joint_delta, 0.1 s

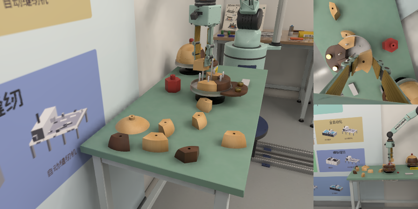R joints 26 32 99 0 49 21, 722 -337 178, 0 0 -100, -73 -68 0, 52. Torso joints 41. Base. Camera 1923 -397 512, -90 -12 -43, -12 99 -2

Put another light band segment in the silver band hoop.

R499502506498487501490
